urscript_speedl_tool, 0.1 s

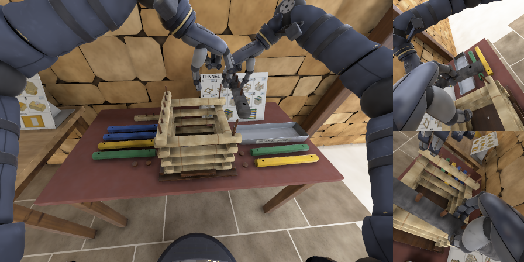R 147 222 469, 1 100 0, -100 1 6, 29, tips 15 24 124, 24 68 125, 7 68 125, -10 43 56, -22 41 51. L 43 161 342, 8 100 4, -98 9 -18, 58, tips 15 -11 125, 23 -83 125, 6 -83 125, -10 -41 64, -21 -39 58. Base. Head -1 45. Camera 568, 0 71 71, 100 0 0

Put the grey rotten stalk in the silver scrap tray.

speedl(in_tool([-0.056, -0.129, -0.001, -0.04, 0.01, 0.66]), a=5) # right
rq_move(219) # right
set_thumb([0.000, 0.000, 0.000]) # right
set_index([0.000, 0.000, 0.000]) # right
set_middle([0.000, 0.000, 0.000]) # right
set_ring([0.000, 0.000, 0.000]) # right
set_little([0.000, 0.000, 0.000]) # right
speedl(in_tool([-0.095, 0.213, -0.021, 0.24, -0.05, -0.27]), a=5) # left
rq_move(120) # left
set_thumb([0.001, 0.066, 0.000]) # left
set_index([0.000, 0.000, 0.000]) # left
set_middle([0.000, 0.000, 0.000]) # left
set_ring([0.000, -0.002, 0.010]) # left
set_little([0.000, 0.000, 0.000]) # left
set_base([0.000, 0.000, 0.00])
set_head([0.00, 0.00])
